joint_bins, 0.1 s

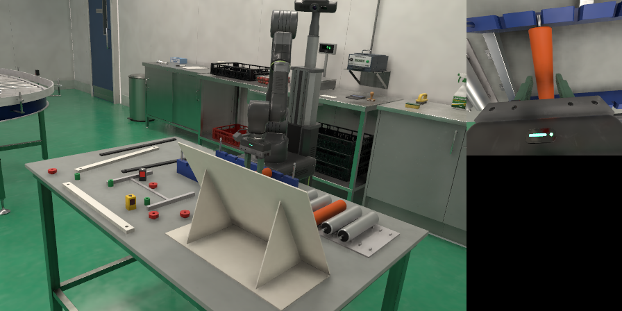R joints -39 29 107 0 44 39, 397 190 71, 0 0 -100, -1 -100 0, 47. Torso joints 456. Base. Camera 1420 1067 569, -69 -66 -31, -71 71 6

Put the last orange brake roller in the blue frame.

123 127 123 128 134 133 109 128 128 128 128
